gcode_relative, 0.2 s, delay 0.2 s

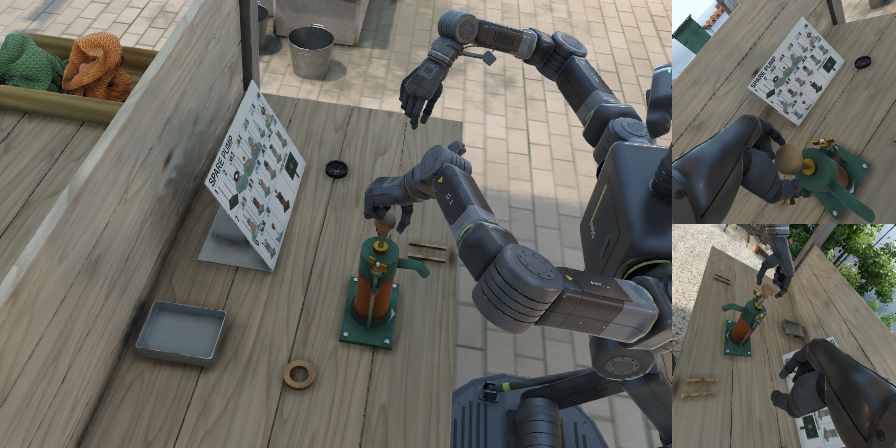R 448 -310 1102, 4 8 -100, 53 84 9, 10, tips 15 29 124, 15 64 126, 7 44 74, -9 40 66, -21 39 59. L 492 -1 1073, 0 1 -100, -92 40 1, 36, tips 15 -12 124, 15 -82 125, 6 -44 74, -10 -40 66, -22 -40 59. Base. Camera 492 947 2000, 7 -70 -71, -99 -16 6

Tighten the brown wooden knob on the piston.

T1 G91 G1 X0.0 Y0.0 Z0.0 A0.0 B0.0 C0.0 S9.8
T2 G91 G1 X-0.3 Y0.2 Z-0.3 A-0.1 B-0.1 C22.8 S35.5
